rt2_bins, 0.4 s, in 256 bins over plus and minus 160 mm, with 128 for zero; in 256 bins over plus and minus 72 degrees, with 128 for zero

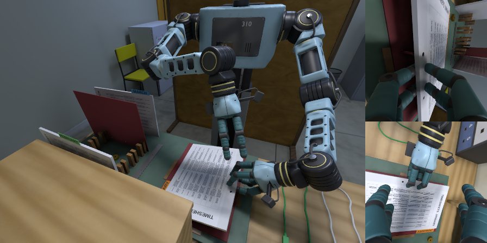R 549 66 196, 32 32 -89, 92 11 37, 112, tips 19 -66 132, 19 66 131, -19 66 131, -19 -66 131. L 557 80 59, -7 -81 -58, -6 -58 82, 0, tips 19 4 130, 19 -13 132, -19 -12 132, -19 4 129. Base. Camera 918 70 519, -76 -31 -57, -34 94 -5

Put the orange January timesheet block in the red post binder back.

0 128 128 128 128 128 128 0 128 128 128 128 128 128 128 128 128 128 128 128 125 127 127 128 128 128 255 128 129 128 128 128 128 128 128 127 128 129 129 128 128 128
